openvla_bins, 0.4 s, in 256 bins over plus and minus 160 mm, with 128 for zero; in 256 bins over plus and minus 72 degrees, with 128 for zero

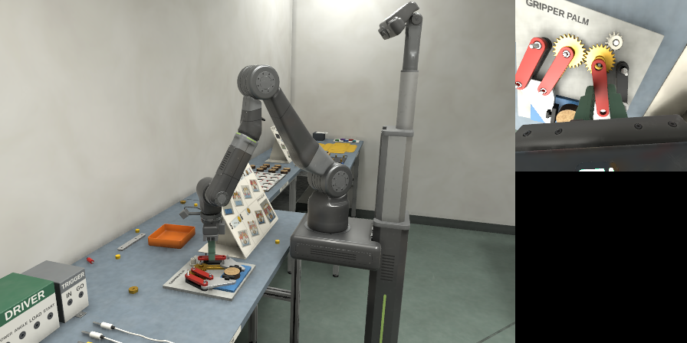R -152 277 1297, -1 97 24, -6 -24 97, 19. Base. Camera 644, 0 -97 -24

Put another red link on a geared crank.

128 141 131 128 128 128 1 128 128 128
